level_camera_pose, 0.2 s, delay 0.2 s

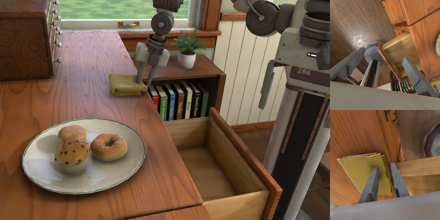R -52 461 955, -27 96 -6, 94 27 20, 29. L 256 261 466, 0 100 0, -88 0 48, 104. Camera 1369, 3 51 86, 100 -6 0
R487615489473596494594527520029 L564565367500600500412500548104

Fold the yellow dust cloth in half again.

R485616488473596494594527520000
